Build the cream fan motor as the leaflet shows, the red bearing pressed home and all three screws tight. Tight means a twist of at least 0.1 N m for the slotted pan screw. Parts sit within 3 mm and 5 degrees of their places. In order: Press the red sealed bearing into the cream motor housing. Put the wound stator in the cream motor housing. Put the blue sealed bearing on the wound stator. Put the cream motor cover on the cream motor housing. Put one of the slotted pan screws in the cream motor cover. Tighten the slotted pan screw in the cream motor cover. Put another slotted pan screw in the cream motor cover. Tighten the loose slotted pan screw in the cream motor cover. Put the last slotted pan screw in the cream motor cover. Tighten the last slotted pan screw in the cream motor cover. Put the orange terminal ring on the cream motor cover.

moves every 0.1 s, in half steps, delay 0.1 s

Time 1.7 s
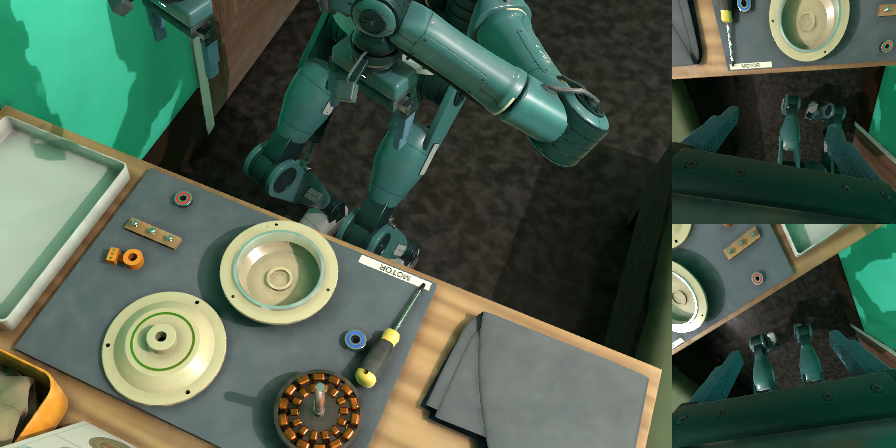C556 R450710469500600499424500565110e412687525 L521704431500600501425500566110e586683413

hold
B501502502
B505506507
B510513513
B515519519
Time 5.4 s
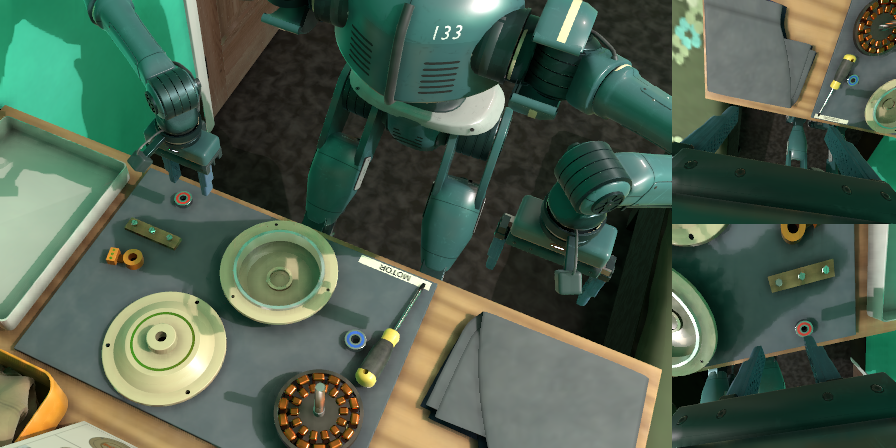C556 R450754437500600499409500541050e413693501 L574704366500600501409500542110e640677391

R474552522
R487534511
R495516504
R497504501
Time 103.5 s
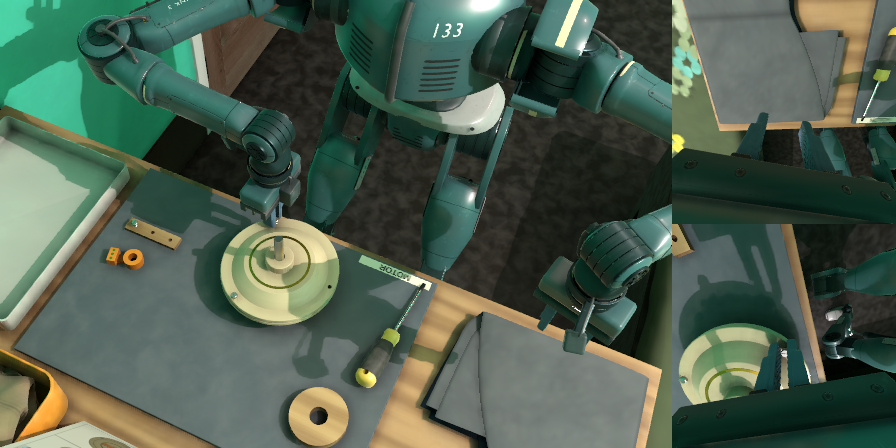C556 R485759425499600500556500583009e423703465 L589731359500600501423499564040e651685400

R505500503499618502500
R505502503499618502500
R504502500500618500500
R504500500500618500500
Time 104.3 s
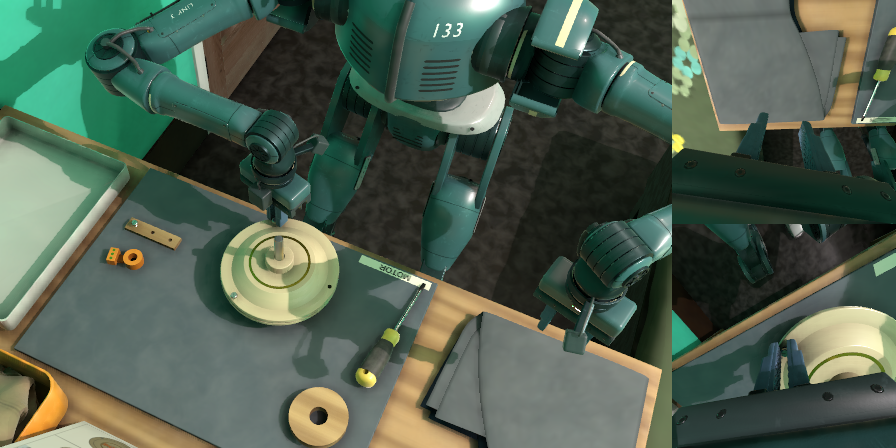C556 R487760425501600501570500429010e424710465 L589731359500600501423499564040e651685400

R498496499500526500500
hold
R498494499
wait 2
R497494501500450500514
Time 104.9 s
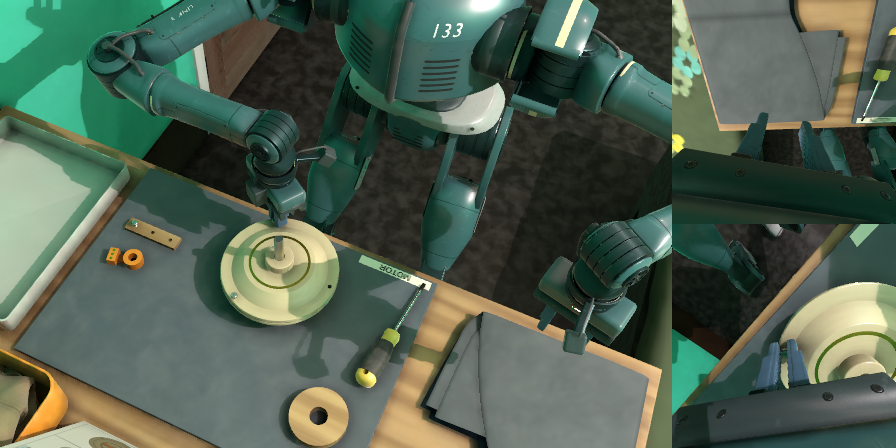C556 R488760425501600500554500416010e425712465 L589731359500600501423499564040e651685400

R494494503500402500504
R496496503500384500500e495476497
R497500501500380500500
R496500500500380500500
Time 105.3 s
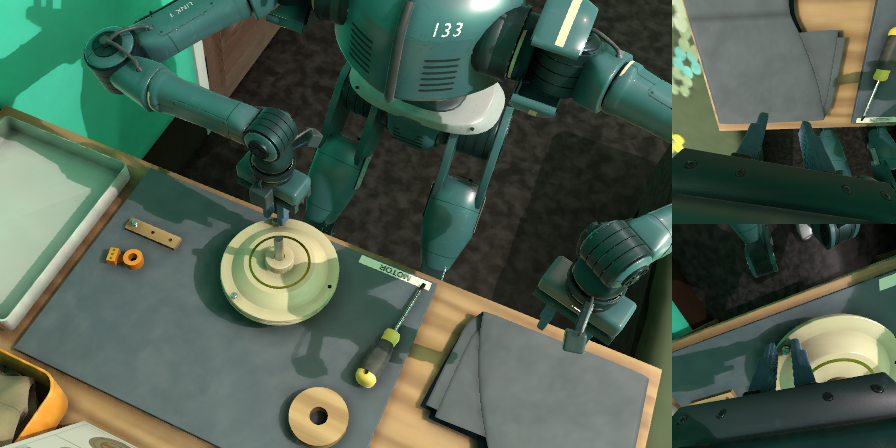C556 R487759425500600501591500459014e424709465 L588731359500600501423500564040e651685400

R495500502501380498500
R494500499501382498500
R495500497500382500500
R497500498500382500500e496484500
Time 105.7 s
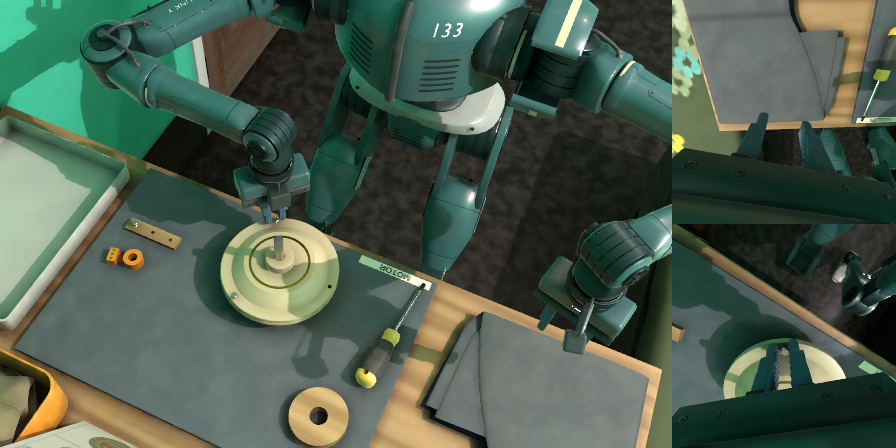C556 R486759425500600501589500546014e423706465 L589731359500600501423500564040e651685400

R497500496501396498494
R498500499501480498500
R503500504500570500500
R504500505499610502500
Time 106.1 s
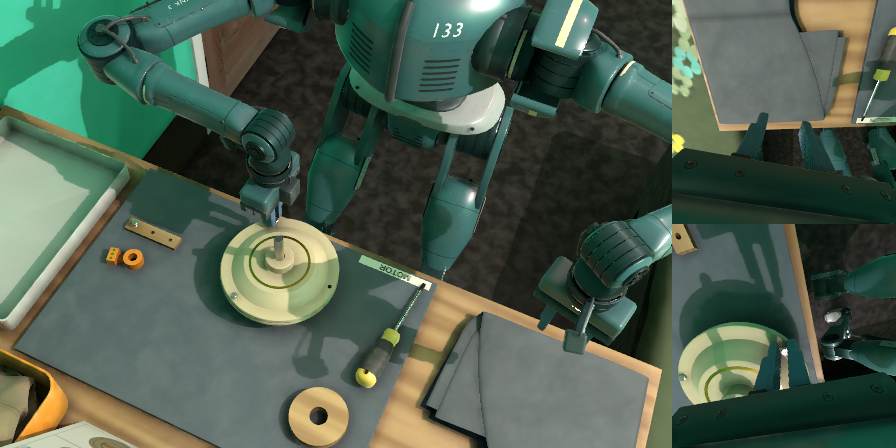C556 R485759425499600501549500587010e423704465 L589731359500600501423499564040e651685400

R505500503499618502500
R506500501500620500497e503510499
R506500501500618500505
R505500498500620500500
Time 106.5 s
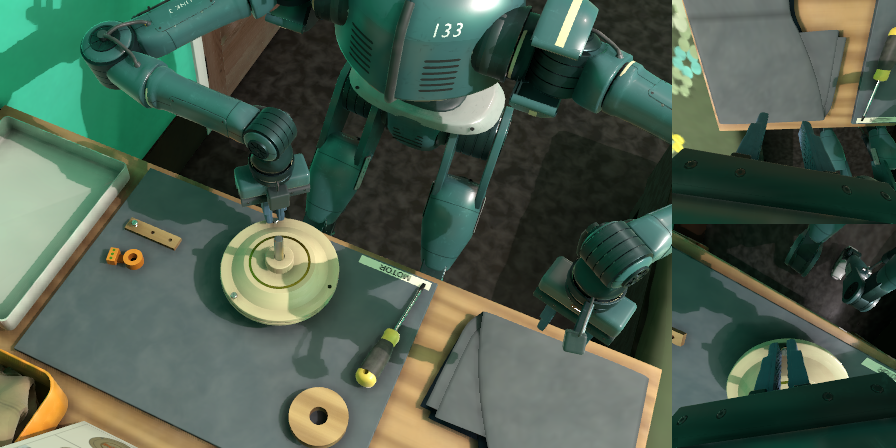C556 R486759425500600501600500510009e424707465 L589731359500600501423500564040e651685400

R505500498499620502500
R504502497499618502500
R504502497500604500515
R500500500500520500505
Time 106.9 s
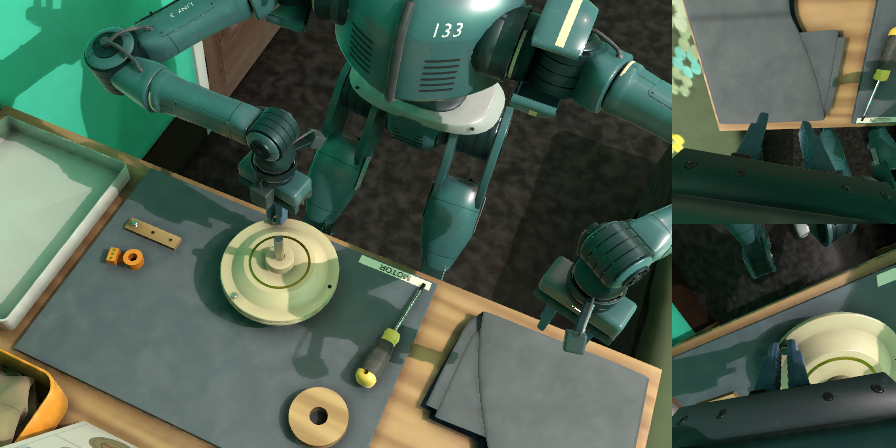C556 R487759425500600500577500436009e424710465 L589731359500600501423499564040e651685400

R497500501500430500500e497484498
R498500499501388498500
R495500502501382498500
R495500502498378499500
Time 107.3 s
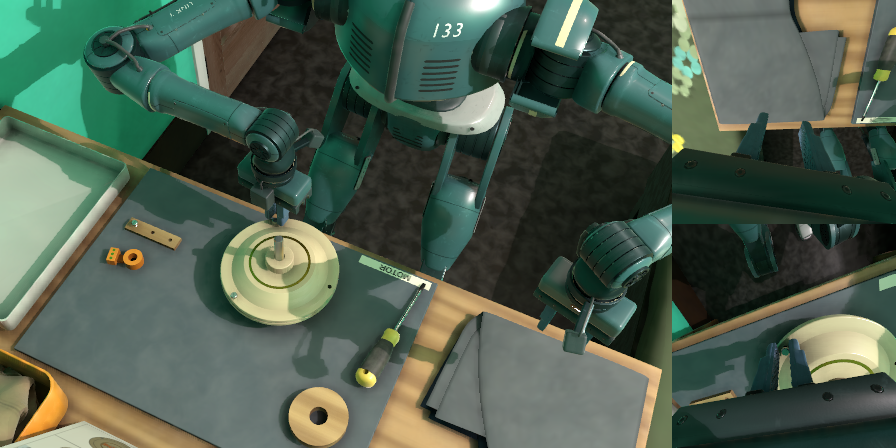C556 R487759425500600501595500469014e424708465 L589731359500600501423499564040e651685400

R496500500498380499500
R494500499500380500500
R493500496500382500500e496480500
R496500495501380498500
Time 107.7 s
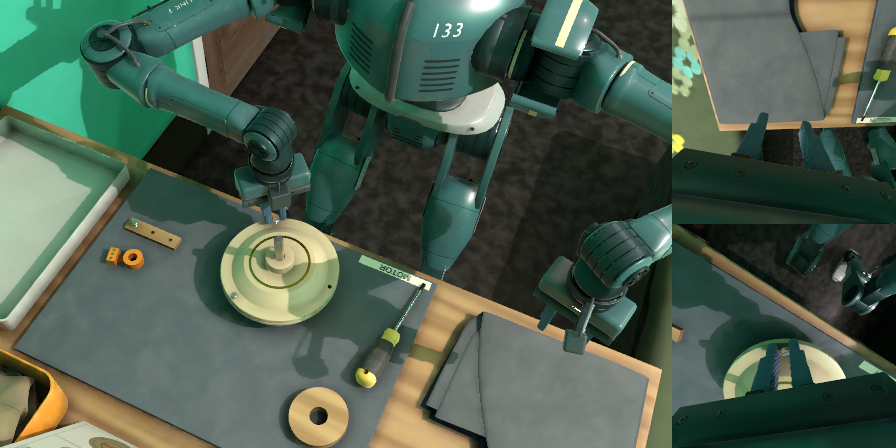C556 R486759425500600500589500546014e423706465 L589731359500600501423499564040e651685400

R497498496501396498494
R500500500500480500500
R501500503499568502500
R504500505500610500500
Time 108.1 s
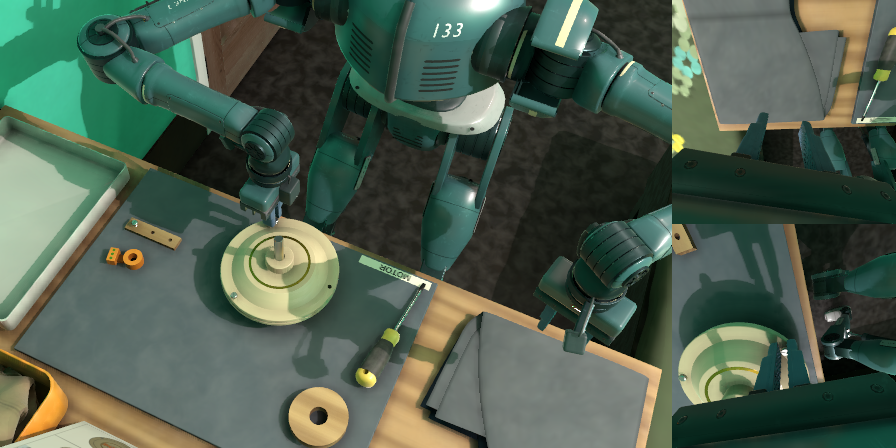C556 R485759425499600500549500587010e423704465 L589731359500600501423499564040e651685400

R505500503500620500497
R505500503500620500500
R506500501499618502500e505508496
R505500498502620501500
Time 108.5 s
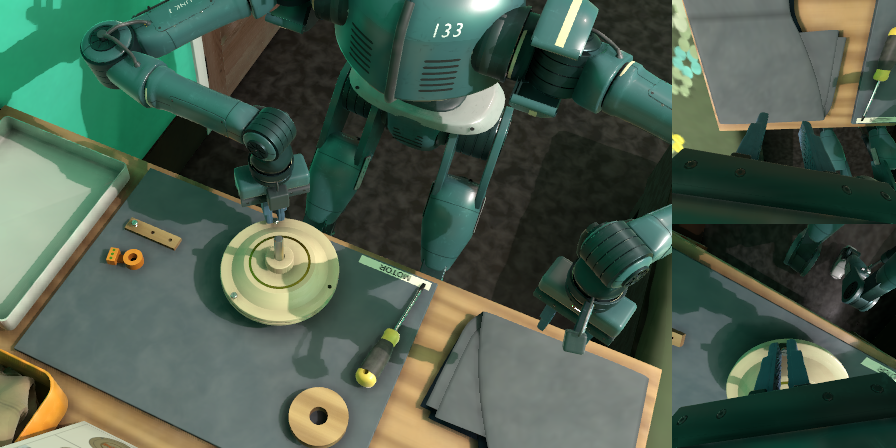C556 R486759425500600500598500520009e423707465 L589731359500600501423499564040e651685400

R505500498500620500500
R504500497499620502500
R504500497500602500505
R500500500500518500500
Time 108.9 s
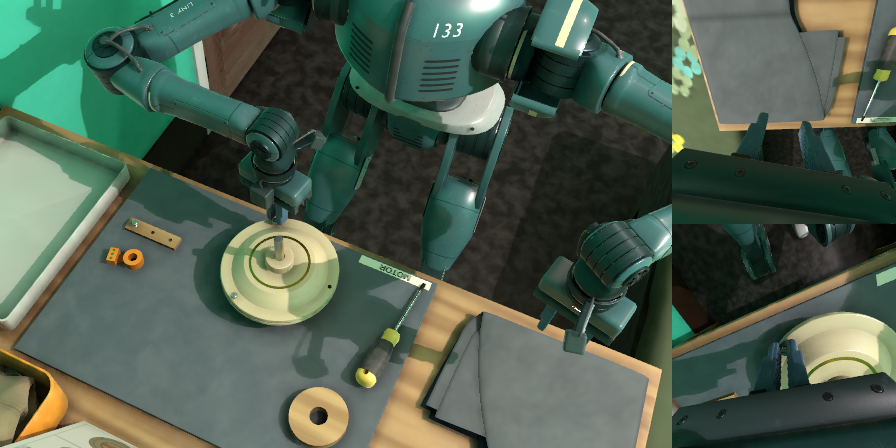C556 R487759425500600500576500435009e424710465 L589731359500600501423499564040e651685400

R496500503500430500500
R496500503500390500500
R495500502500380500500e496480500
R495500502501380498500
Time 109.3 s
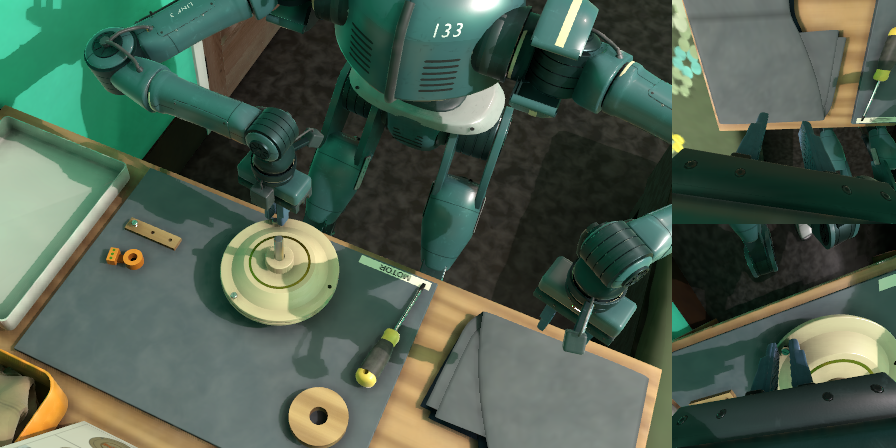C556 R487759425500600500591500459014e424709465 L589731359500600501423499564040e651685400

R493500501501380498500
R494500499500380500500
R495500497500380500500
R496500495500380500500e497482498
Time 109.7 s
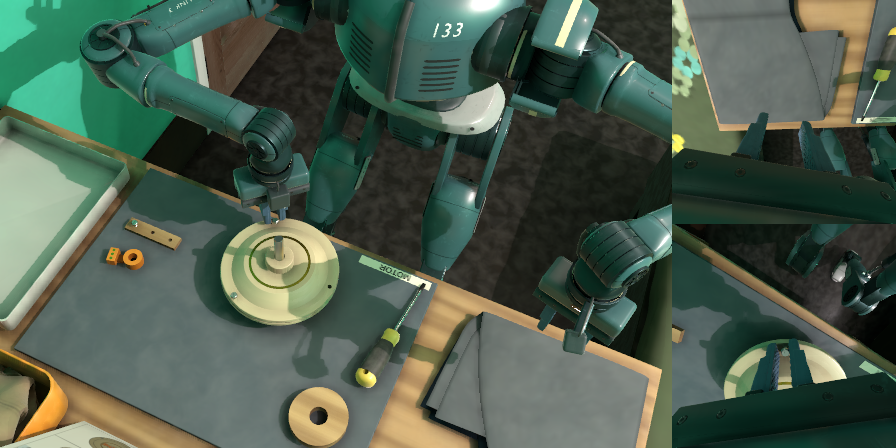C556 R486759425499600500583500555014e423705465 L589731359500600501423500564040e651685400

R497500496501396498494
R500500500500480500500
R503500504500570500500
R504500505500612500497
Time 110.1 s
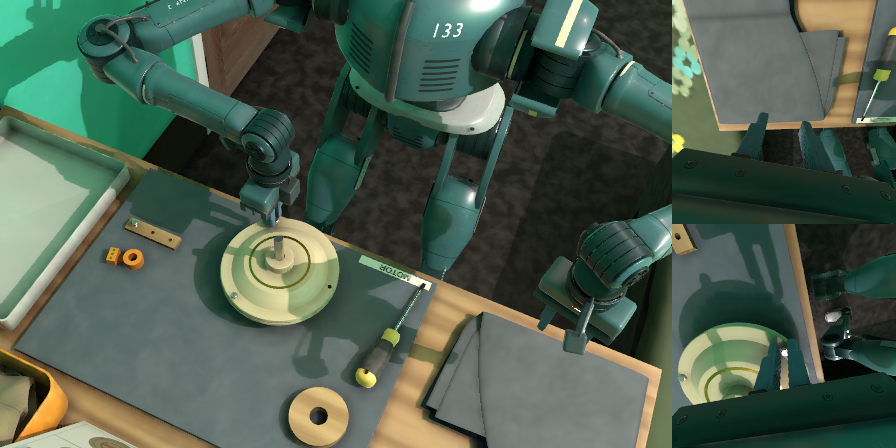C556 R485759425499600500549500587010e423703465 L589731359500600501423499564040e651685400

R505500503500618500500
R506500501500620500500
R506502501499618502500
R505502498499618502500e505508496
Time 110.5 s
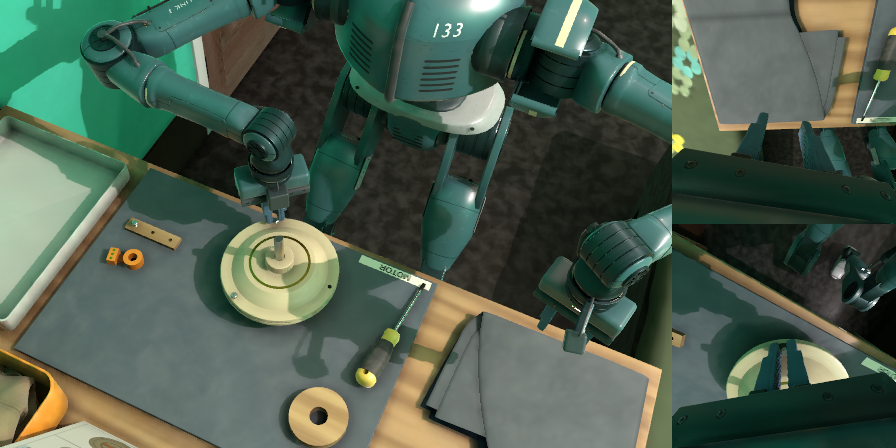C556 R486759425500600501598500520009e423707465 L589731359500600501423500564040e651685400

R505500498500620500500
R504500497500620500500
R504502497500604500505
R500502500500518500500
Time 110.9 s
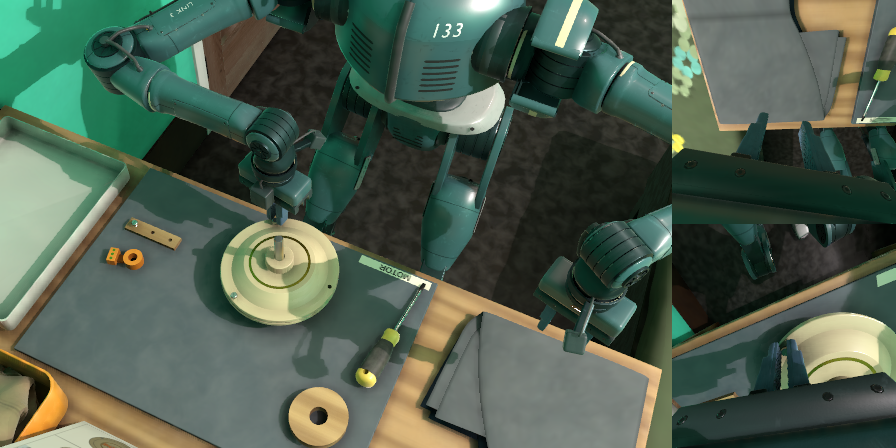C556 R487759425501600500577500436009e424710465 L589731359500600501423499564040e651685400

R497500501500430500500
R496500503500390500500
R495500502501382498500
R495500502501382498500e496480500
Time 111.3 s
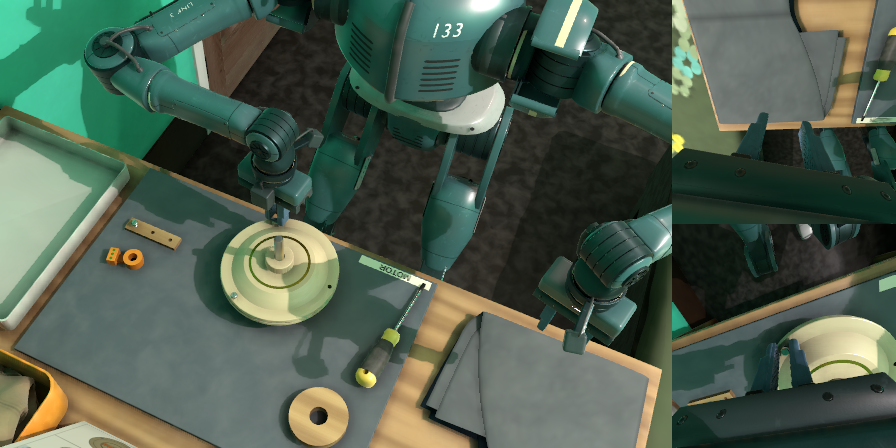C556 R487759425500600500591500459014e424709465 L589731359500600501423499564040e651685400

R493500501500378500500
R494500499500380500500
R495500497500382500500
R496500495501382498500
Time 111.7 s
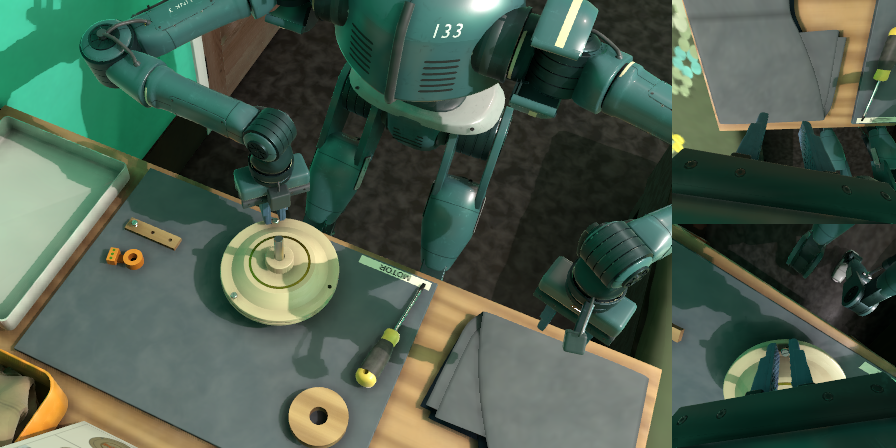C556 R486759425499600501589500546014e423706465 L589731359500600501423499564040e651685400

R497500496501398498494
R500500500500480500500e497492501
R503500504500568500500
R504500505500610500500
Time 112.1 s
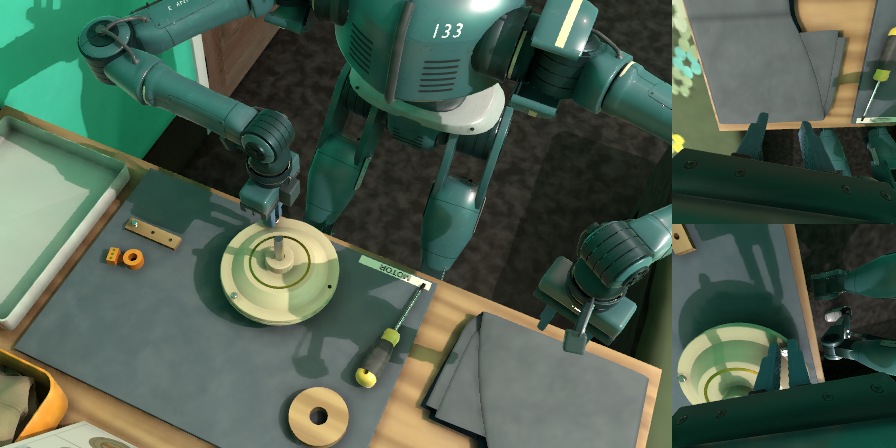C556 R485759425499600500556500583010e423704465 L588730359500600501423499564040e651685400

R505500503499620502497
R505500503499618502500
R506500501500620500500
R505500498500620500500
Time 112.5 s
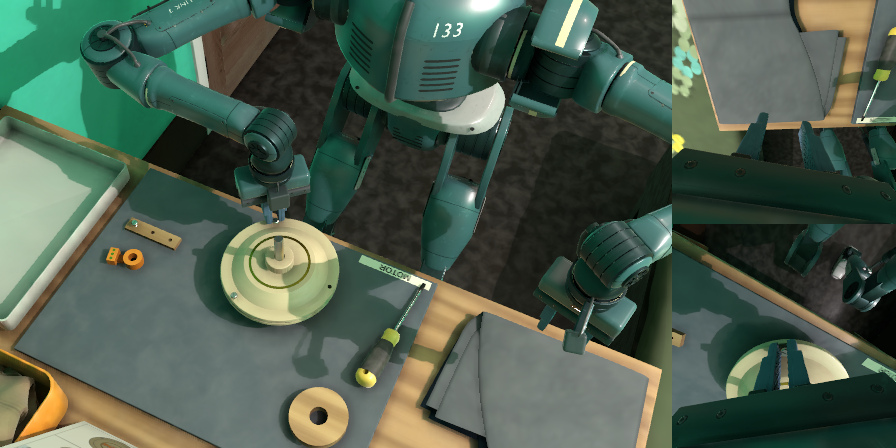C556 R486759425500600500598500520010e423707465 L589731359500600501423499564040e651685400

R505500498500620500500e504510497
R504500497500618500500
R504500497502612501500
R501500498502570501500
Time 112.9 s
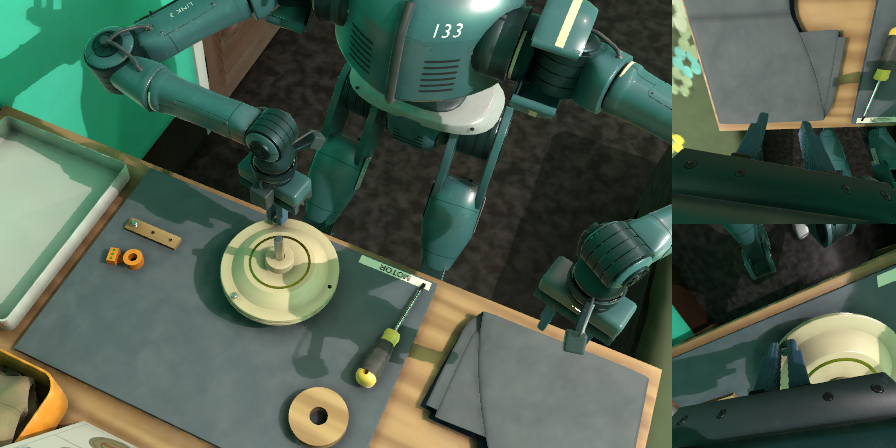C556 R487759425501600500577499436010e424710465 L589731359500600501423499564040e651685400

hold
hold
hold
R496500503500450500504
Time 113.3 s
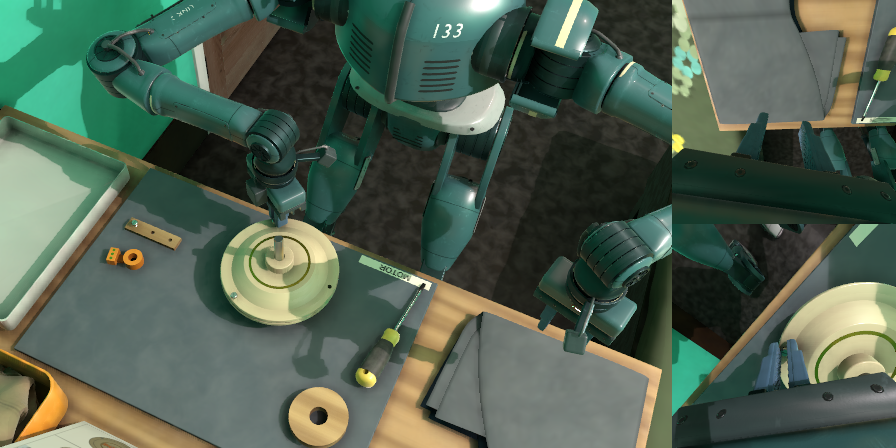C556 R488759425501600501554500416010e425711465 L589731359500600501423499564040e651685400

R495500504500400500500
R494500503500382500500
R496500503500380500500e496482500
R496500500500380500500
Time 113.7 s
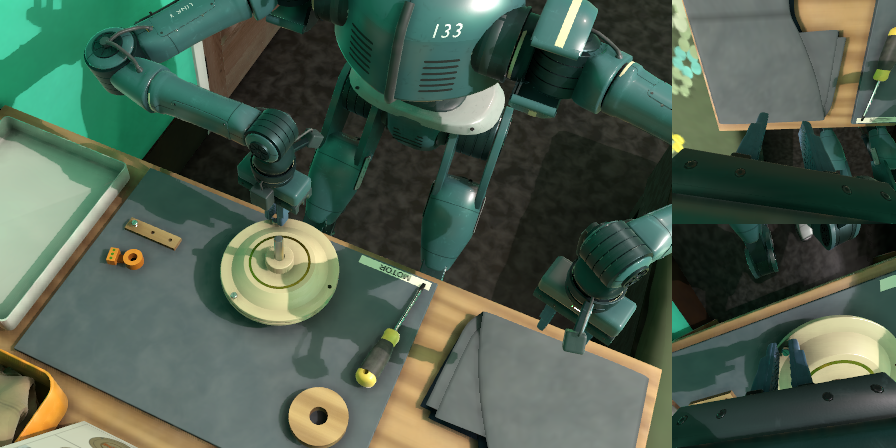C556 R487759425500600501591500459014e424709465 L588731359500600501423500564040e651685400

R494500499499382497500
R494500499501380498500
R495498497500382500500e497480498
R496498495500380500500
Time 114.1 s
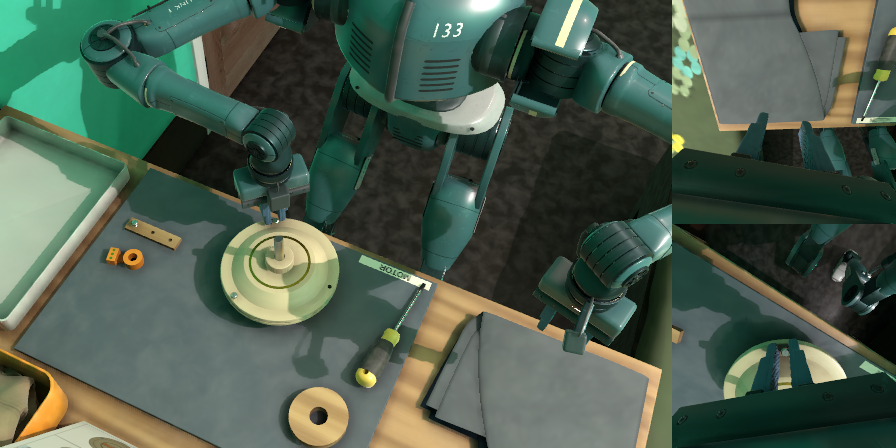C556 R486759425500600501589500545014e423706465 L588731359500600501423500564040e651685400

R497500496501396498494
R500500500501478498500
R503500504500570500500
R504500505499612502500
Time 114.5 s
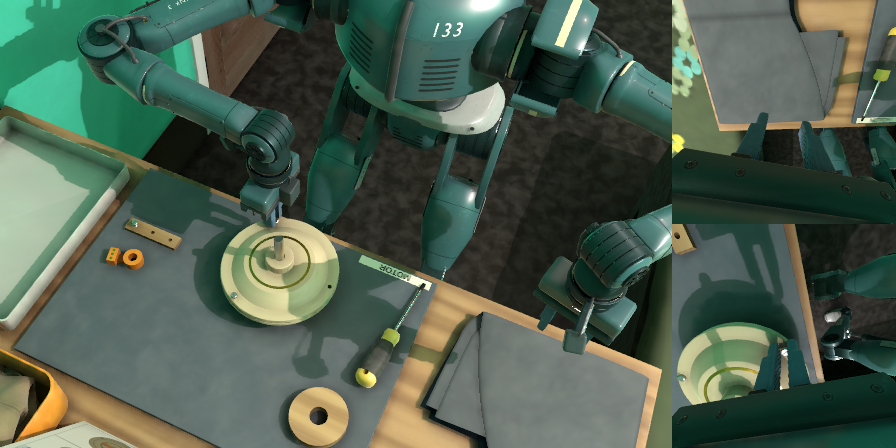C556 R485759425500600501548500587010e423704465 L589731359500600501423499564040e651685400

R505500503499618502500
R505500503500618500497
R506500501500620500500e503510499
R507502499500618500500
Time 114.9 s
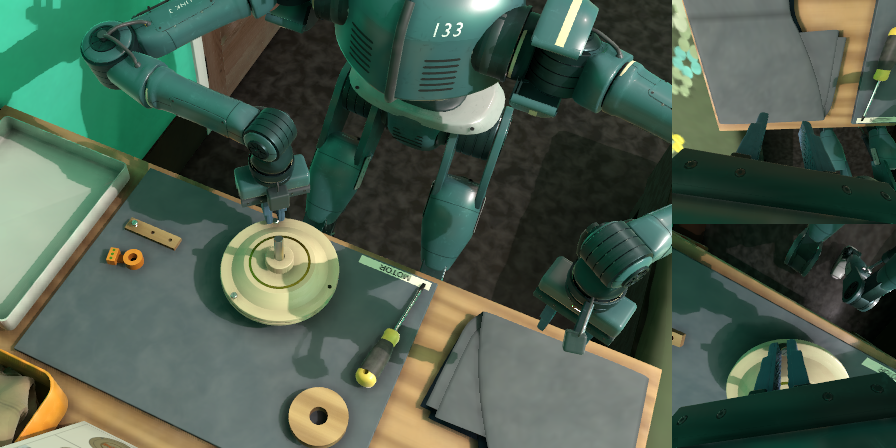C556 R486759425500600501598500520009e423707465 L589731359500600501423499564040e651685400

R505502498500620500500
R504500497500620500500
R504500497502606501505
R500500500502524501500
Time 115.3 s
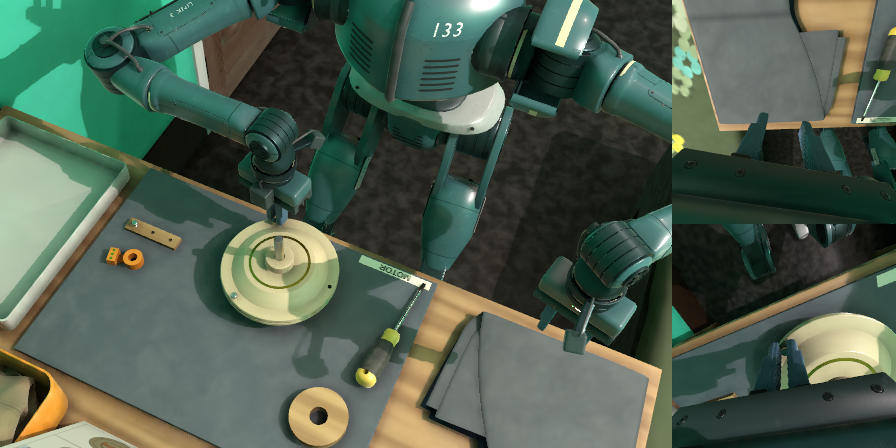C556 R487759425501600500577499436009e424710465 L589731359500600501423499564040e651685400

R499500502500440500500
R496502503498400499500e496480500
R496500503500392500500
R495498502500394500500
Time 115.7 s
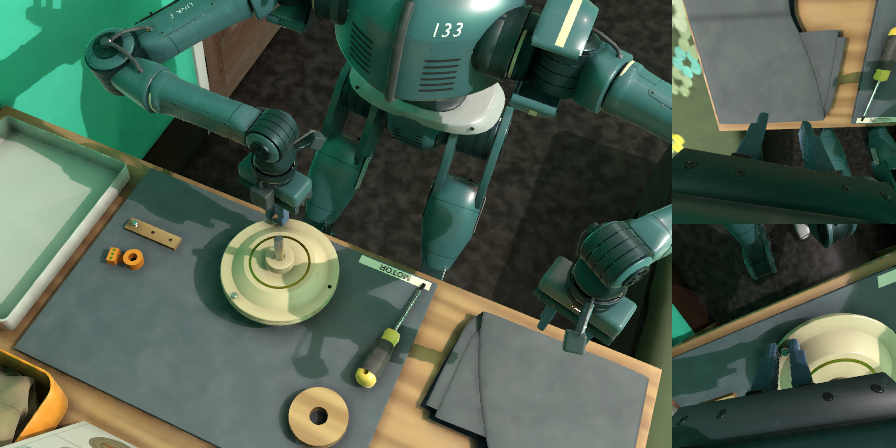C556 R487759425500600501589500454014e424709465 L589731359500600501423499564040e651685400

R496500500501392498500
R494500499501394498500
R495500497500392500500
R495500497498394499500
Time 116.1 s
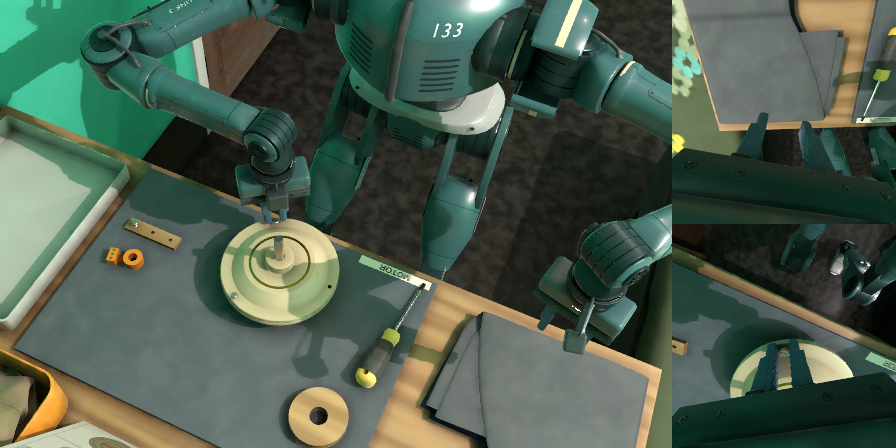C556 R486759425500600501594500533014e423706465 L589731359500600501423499564040e651685400

R497500498501408498494e495484502
R500500500500486500500
R503500502500572500500
R505500503500612500497
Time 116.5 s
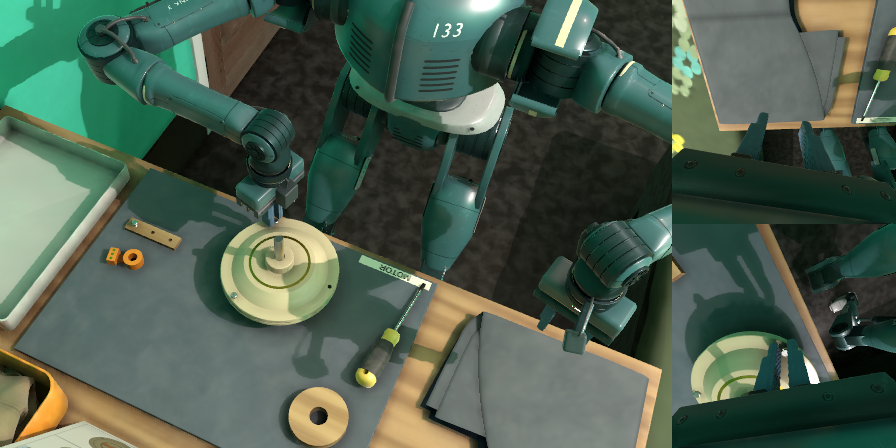C556 R485759425499600500567500574010e423704465 L589731359500600501423500564040e651685400

R505500503500620500500
R506500501499620502500
R505500498499618502500
R505502498500618500500
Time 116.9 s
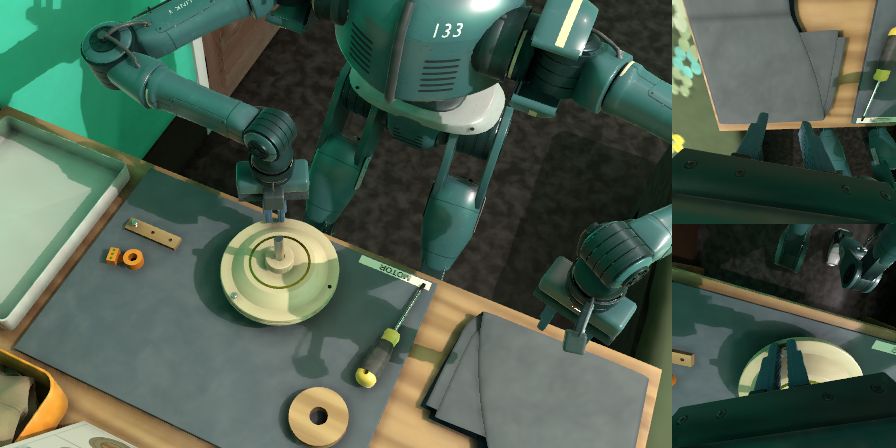C556 R487759425500600500599500487009e424708465 L589731359500600501423499564040e651685400

R504502497500602500505
R500500500500522500500e501496498
R496500503500430500500
R495500502501388498500
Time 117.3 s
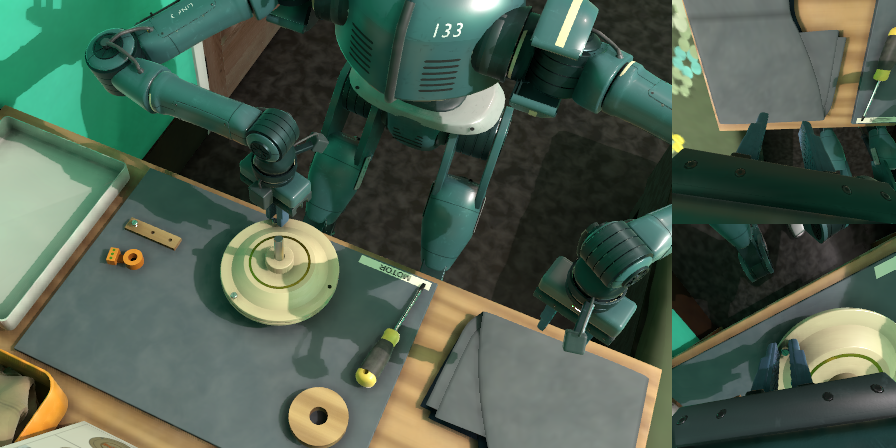C556 R487759425500600500582500443014e424709465 L589731359500600501423499564040e651685400

R495502502501382498500
R494500499500380500500
R494500499500382500500
R495500497500382500500e497480498
